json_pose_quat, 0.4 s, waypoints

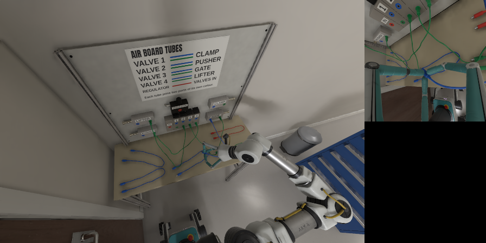R 485 -230 128, 47 47 -75, -53 -53 -66, 9, tips 0 -9 166, 11 5 167, -11 5 167. Base. Head -16 53. Camera 213 -31 868, 57 -16 -80, -28 -96 -1
{"arm": {"position": [0.485, -0.230, 0.128], "rotation": [0.325, -0.864, 0.360, -0.134], "gripper": 0.009, "thumb": [0.000, -0.009, 0.166], "index": [0.011, 0.005, 0.167], "middle": [-0.011, 0.005, 0.167]}, "base": [0.000, 0.000, 0.000], "head": [-0.287, 0.930]}

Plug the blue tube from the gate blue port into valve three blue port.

{"arm": {"position": [0.536, -0.224, 0.171], "rotation": [0.319, -0.783, 0.495, -0.201], "gripper": 0.000, "thumb": [0.000, -0.010, 0.166], "index": [-0.002, 0.004, 0.160], "middle": [0.001, 0.002, 0.160]}, "head": [-0.288, 0.931]}
